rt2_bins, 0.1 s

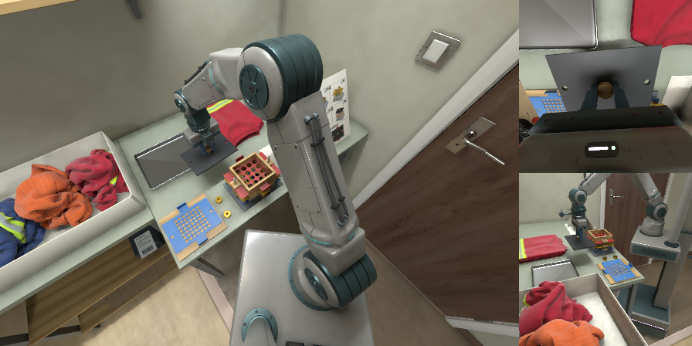R 438 395 136, 0 0 -100, 73 -68 0, 27. Base. Head 6 57. Camera -7 158 703, 54 5 -84, 10 -100 0

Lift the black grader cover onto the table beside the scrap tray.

0 127 128 116 128 128 128 255 128 128 128 128 128
